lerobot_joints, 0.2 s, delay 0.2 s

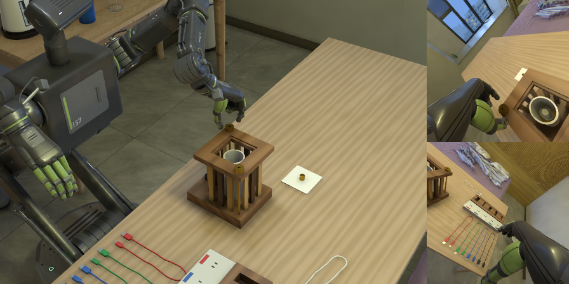R joints 7 116 31 116 -71 79 -143, 369 -327 306, 0 0 -100, 100 0 0, 96, tips 15 -12 123, 21 106 124, 4 106 125, -13 107 122, -28 104 102. L joints 133 16 -120 85 101 -101 121, 510 148 226, -1 0 -100, -40 -92 0, 26, tips 15 -18 125, 15 -75 126, 6 -44 74, -10 -40 66, -21 -39 59. Torso joints 251. Base. Camera 1195 -809 1128, -47 61 -64, 80 59 -3
{"right_j1.pos": 6.7, "right_j2.pos": 116.0, "right_j3.pos": 30.8, "right_j4.pos": 115.8, "right_j5.pos": -70.6, "right_j6.pos": 78.7, "right_j7.pos": -142.7, "right_grip.pos": 100, "right_thumb_x.pos": 15.0, "right_thumb_y.pos": -12.0, "right_thumb_z.pos": 123.1, "right_index_x.pos": 21.1, "right_index_y.pos": 105.6, "right_index_z.pos": 124.2, "right_middle_x.pos": 4.0, "right_middle_y.pos": 106.2, "right_middle_z.pos": 125.3, "right_ring_x.pos": -12.5, "right_ring_y.pos": 106.7, "right_ring_z.pos": 121.6, "right_little_x.pos": -28.1, "right_little_y.pos": 104.4, "right_little_z.pos": 102.2, "left_j1.pos": 132.9, "left_j2.pos": 15.9, "left_j3.pos": -120.1, "left_j4.pos": 85.2, "left_j5.pos": 101.4, "left_j6.pos": -100.8, "left_j7.pos": 120.6, "left_grip.pos": 27, "left_thumb_x.pos": 15.1, "left_thumb_y.pos": -18.4, "left_thumb_z.pos": 124.7, "left_index_x.pos": 15.3, "left_index_y.pos": -75.4, "left_index_z.pos": 125.7, "left_middle_x.pos": 6.1, "left_middle_y.pos": -43.7, "left_middle_z.pos": 74.2, "left_ring_x.pos": -10.1, "left_ring_y.pos": -40.2, "left_ring_z.pos": 65.9, "left_little_x.pos": -21.0, "left_little_y.pos": -39.1, "left_little_z.pos": 59.3, "t1.pos": 251.0, "forward.pos": 0.0, "left.pos": 0.0, "turn_left.pos": 0.0}

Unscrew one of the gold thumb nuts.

{"right_j1.pos": 6.7, "right_j2.pos": 116.1, "right_j3.pos": 30.8, "right_j4.pos": 115.7, "right_j5.pos": -70.5, "right_j6.pos": 78.7, "right_j7.pos": -142.7, "right_grip.pos": 100, "right_thumb_x.pos": 14.9, "right_thumb_y.pos": -11.9, "right_thumb_z.pos": 123.1, "right_index_x.pos": 21.1, "right_index_y.pos": 105.6, "right_index_z.pos": 124.3, "right_middle_x.pos": 3.9, "right_middle_y.pos": 106.2, "right_middle_z.pos": 125.3, "right_ring_x.pos": -12.6, "right_ring_y.pos": 106.7, "right_ring_z.pos": 121.6, "right_little_x.pos": -28.2, "right_little_y.pos": 104.3, "right_little_z.pos": 102.2, "left_j1.pos": 134.1, "left_j2.pos": 31.1, "left_j3.pos": -114.9, "left_j4.pos": 101.4, "left_j5.pos": 89.3, "left_j6.pos": -82.2, "left_j7.pos": 88.8, "left_grip.pos": 27, "left_thumb_x.pos": 15.2, "left_thumb_y.pos": -18.1, "left_thumb_z.pos": 124.6, "left_index_x.pos": 15.3, "left_index_y.pos": -74.8, "left_index_z.pos": 125.7, "left_middle_x.pos": 6.1, "left_middle_y.pos": -43.7, "left_middle_z.pos": 74.4, "left_ring_x.pos": -10.2, "left_ring_y.pos": -40.5, "left_ring_z.pos": 65.6, "left_little_x.pos": -21.5, "left_little_y.pos": -39.6, "left_little_z.pos": 58.9, "t1.pos": 250.1, "forward.pos": 0.0, "left.pos": 0.0, "turn_left.pos": 0.0}
